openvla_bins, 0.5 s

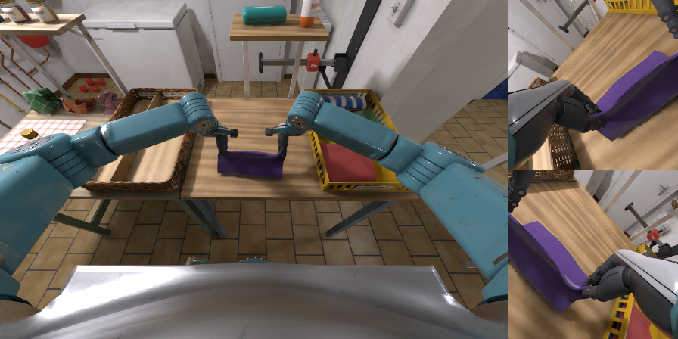R 101 -68 608, 1 72 70, -6 -70 72, 0, tips 15 37 126, 22 50 126, 4 50 126. L -114 -66 612, -1 71 70, -7 70 -71, 1, tips 16 -35 126, 22 -52 126, 5 -49 127. Base. Head 0 57. Camera 583, 0 -54 -84

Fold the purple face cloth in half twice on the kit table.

126 121 163 99 132 135 0 128 128 128 128 128 128 128 128 128 125 120 163 99 128 131 0 128 128 128 128 128 128 128 128 128 128 128 128 128 128
